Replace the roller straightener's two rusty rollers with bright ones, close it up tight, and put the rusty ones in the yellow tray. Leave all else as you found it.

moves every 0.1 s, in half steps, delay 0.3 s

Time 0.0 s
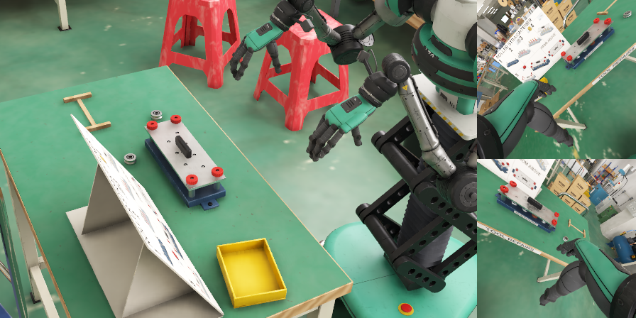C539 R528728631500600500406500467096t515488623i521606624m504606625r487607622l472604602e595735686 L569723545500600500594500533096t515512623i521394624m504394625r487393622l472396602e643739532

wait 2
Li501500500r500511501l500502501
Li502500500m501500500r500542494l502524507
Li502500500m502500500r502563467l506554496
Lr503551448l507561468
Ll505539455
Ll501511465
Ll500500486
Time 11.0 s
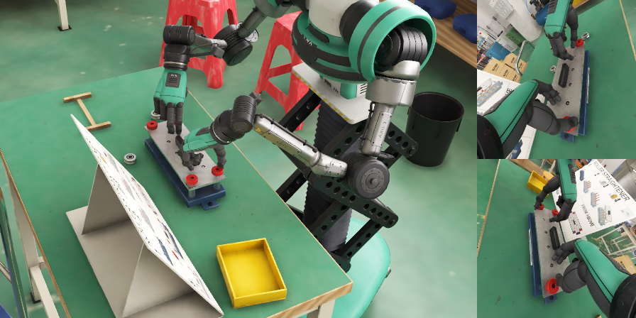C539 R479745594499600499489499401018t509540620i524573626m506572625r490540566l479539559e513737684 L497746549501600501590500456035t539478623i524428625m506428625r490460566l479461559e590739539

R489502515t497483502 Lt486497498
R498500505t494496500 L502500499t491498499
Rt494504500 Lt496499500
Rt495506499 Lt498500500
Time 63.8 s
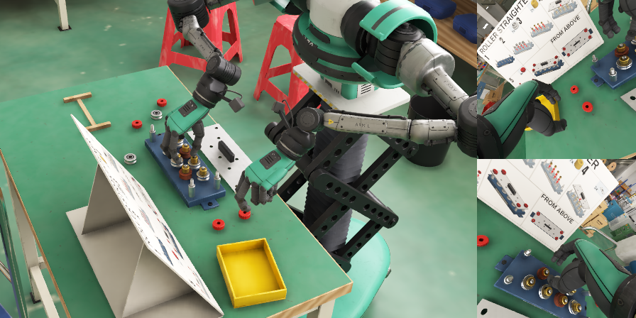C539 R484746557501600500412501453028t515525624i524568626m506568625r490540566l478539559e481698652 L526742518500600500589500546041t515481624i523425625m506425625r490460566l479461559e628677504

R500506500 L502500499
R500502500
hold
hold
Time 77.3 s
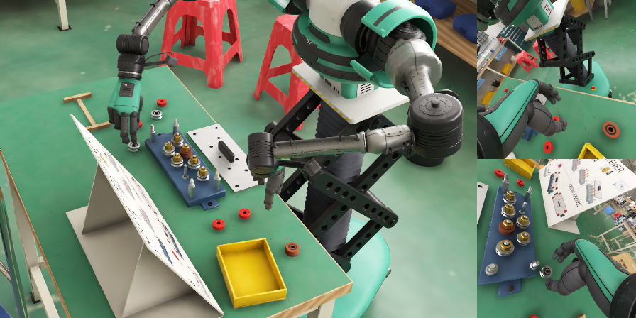C539 R449752590500600500490500401044t515518624i524576625m506576625r490540566l478539560e481691691 L533742526500600500471500404041t515482624i524425626m507425625r490460566l479461560e602674499

R500504500
R500520500
R497540499
R497546499
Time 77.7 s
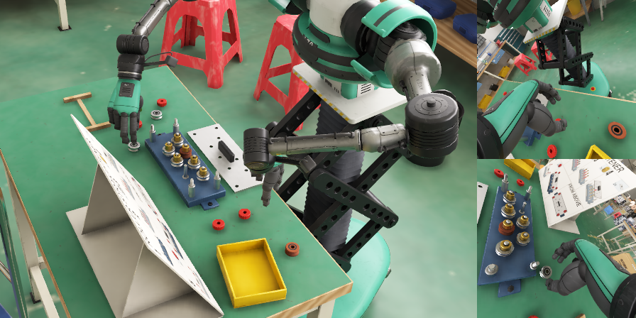C539 R449752590500600500490500401044t515518624i524576625m506576625r490540566l478539560e481692691 L533742526500600500471500404041t515482624i524425626m507425625r490460566l479461560e602674499

R500540500e500510494
R502522499
L500498500
hold
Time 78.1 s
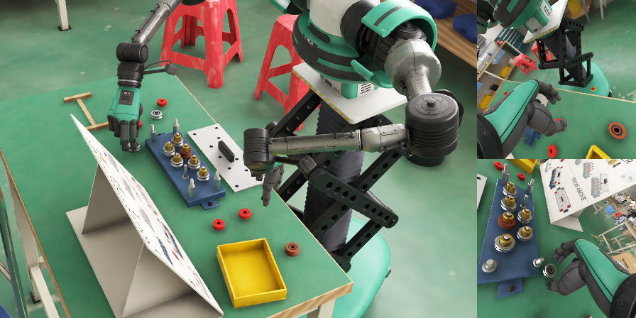C539 R449760590500600500490500401044t515518624i524576625m506576625r490540566l478539560e481695689 L533742526500600500471500404041t515482624i524425626m507425625r490460566l479461560e602674499

hold
hold
Rt500505500i500495500m501495500
hold
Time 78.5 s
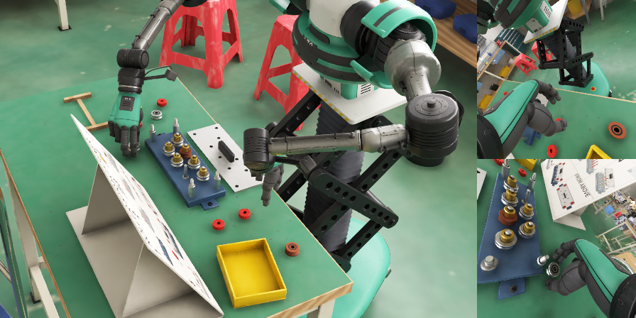C539 R449762589500600500490500401044t515518624i524576625m506576625r490540566l478539560e481695689 L533742526500600500471500404041t515482624i524425626m507425625r490460566l479461560e602674499

Rt500505500i500495500m500495500
Rt500504500i500495500m500495500
Rt500504500i500495500m500495500
Rt499504500i500495500m500495500
Rt499505500i500495500m500495500
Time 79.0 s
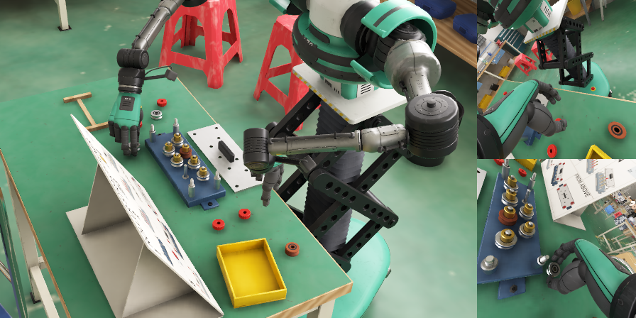C539 R449762589500600500490500401033t515523624i524571625m506571625r490540566l478539560e481695689 L533742526500600500471500404041t515482624i524425626m507425625r490460566l479461560e602674499

Rt500502500i500495500m500495500
R502500499i499499500m500499500
R502502499500498500500t501506498i499498499m500499499r500500499l501500499
Rt501512497i499496498m500497498r500500497l501500497
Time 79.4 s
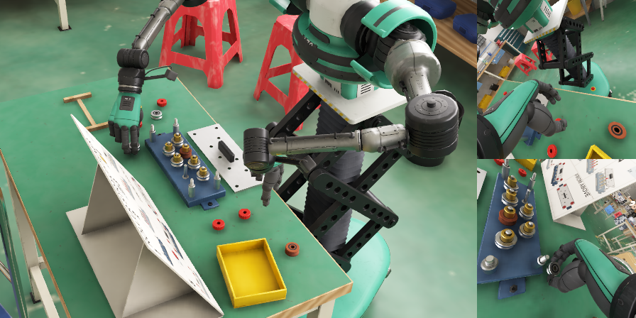C539 R449762589500600500490500401025t515526625i524566626m506565626r490540566l478539560e481695689 L533742526500600500471500404041t515482624i524425626m507425625r490460566l479461560e602674499

Rt501514497i499494498m500496498
Rt501512497m500495498r500500497l501500497
R500496500r500500497l501500497
R498472501r500500497
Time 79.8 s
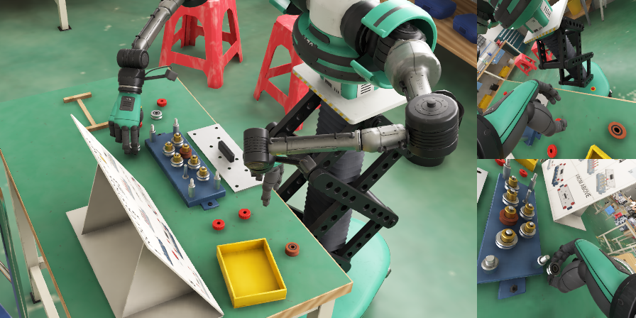C539 R449762589500600500490500400023t515527624i524565625m507564625r490540564l479539558e481695689 L533742526500600500471500404041t515482624i524425626m507425625r490460566l479461560e602674499

R497446499r500500497l500500498
R499430498r500500497l500500498
R506426498
R509424496500504500500r500501498l500501498
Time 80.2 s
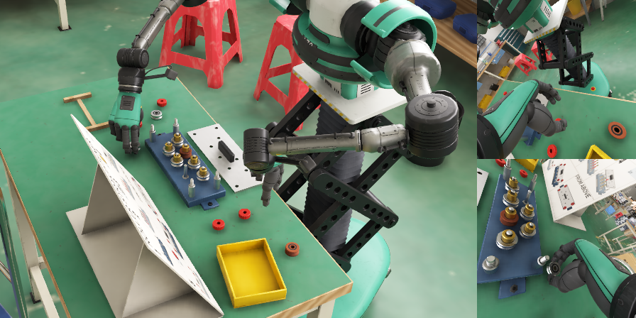C539 R449758589500600500490500400023t515527624i524565625m507564625r490540561l479539555e480693690 L533742526500600500471500404041t515482624i524425626m507425625r490460566l479461560e602674499

R516430492500512500500e496468506
R530452478500522500500
R541476463500532500500r499501499l500501499
R549494455499536498500
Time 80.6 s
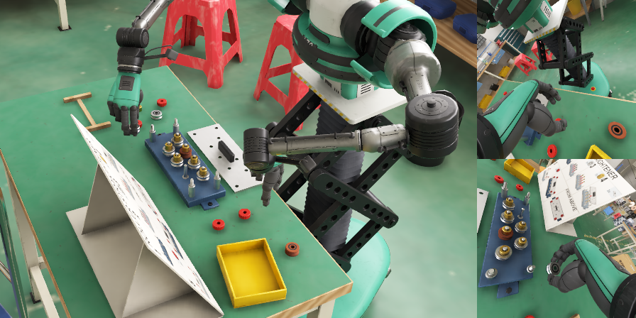C539 R450743589500600500488500401023t515527624i524565625m507564625r491541558l479540553e480687692 L533742526500600500471500404041t515482624i524425626m507425625r490460566l479461560e602674499

R551496455499538498500
R550498457500538500500r500501499l500501499
R548498458500538500500
R547500460500538500500
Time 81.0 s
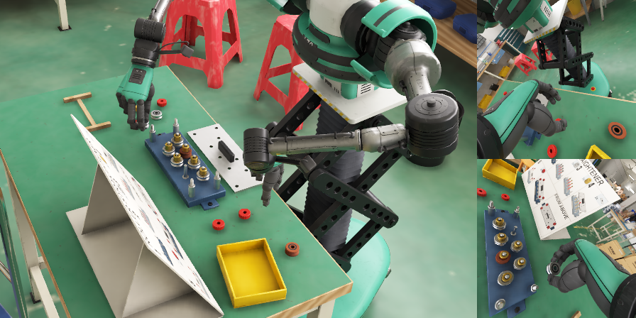C539 R459738581500600500466500406023t515527624i524565625m507564625r490542557l478541551e478686687 L533742526500600500471500404041t515482624i524425626m507425625r490460566l479461560e602674499

R548500462500538500500e493504443
R547498460500538500500
R546496457500538500500
R543498456500538500500
